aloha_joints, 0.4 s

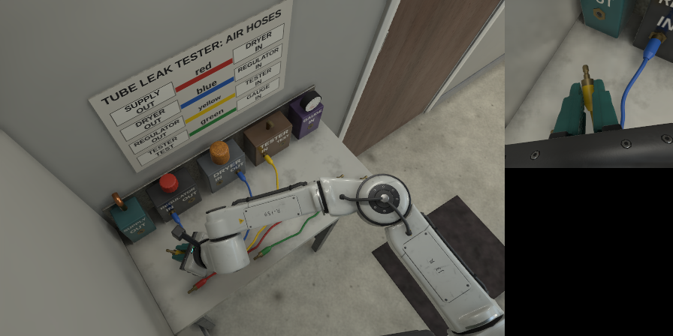R joints 10 99 -108 78 -104 41 42, 924 355 85, 51 40 -76, 62 -79 0, 15. Torso joints 414. Camera 626 328 1041, 37 -25 -90, -58 -82 -1
[0.169, 1.733, -1.883, 1.363, -1.807, 0.712, 0.737, 0.16, 0.414]

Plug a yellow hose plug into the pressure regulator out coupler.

[0.168, 1.823, -1.894, 1.447, -1.924, 0.878, 1.128, 0.00, 0.414]
